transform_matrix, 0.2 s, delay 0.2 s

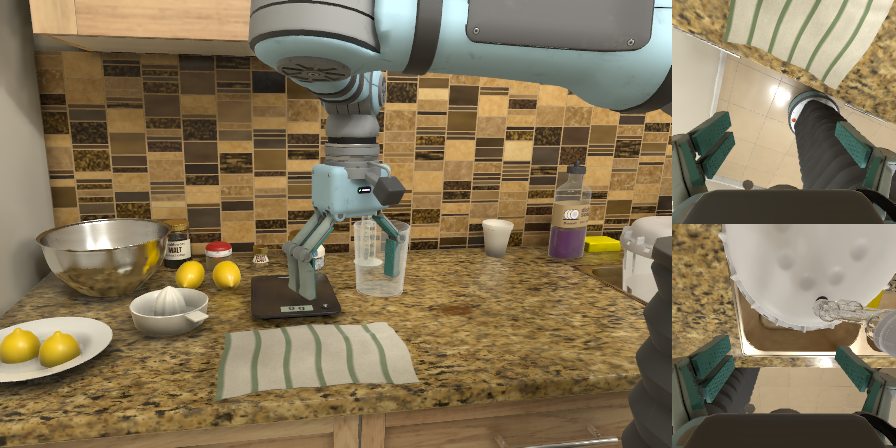R 521 -387 211, 0 0 -100, 0 -100 0, 120. L 292 434 182, -2 0 -100, 40 -92 -1, 120. Camera -280 552 401, 96 -17 -24, -17 -99 2
right matrix: 1.000 0.000 -0.001 0.521 0.000 -1.000 0.001 -0.387 -0.001 -0.001 -1.000 0.211; gripper: 0.120
left matrix: 0.918 0.396 -0.022 0.292 0.396 -0.918 0.001 0.434 -0.020 -0.009 -1.000 0.182; gripper: 0.120

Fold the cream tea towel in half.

right matrix: 1.000 0.000 0.000 0.521 0.000 -1.000 0.000 -0.387 0.000 0.000 -1.000 0.211
left matrix: 0.659 0.743 0.113 0.307 0.743 -0.667 0.057 0.401 0.117 0.047 -0.992 0.121
